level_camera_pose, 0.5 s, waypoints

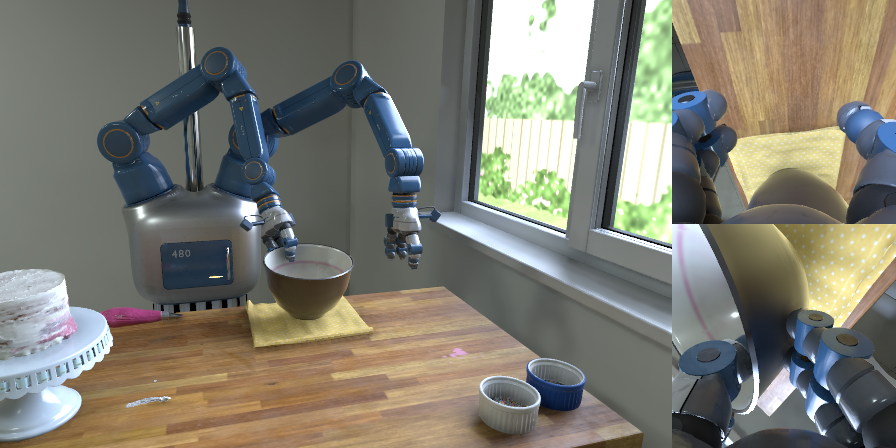R -117 337 1090, 34 83 -44, -47 56 68, 3, tips 0 -16 116, 16 11 120, -15 10 120. L 165 333 1084, 3 100 -9, 26 -9 -96, 74, tips 0 49 116, 15 -47 117, -15 -47 117. Camera 469, 0 23 97, 100 -1 0
R471584522534583456453556568003t500500500i500500500m500500500 L541583521503600491526491404074t500500500i500500500m500500500

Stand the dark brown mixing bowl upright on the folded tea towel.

R469589522537575446456566561000t500524479i501482489m500482489 L541583521503600491526491404072
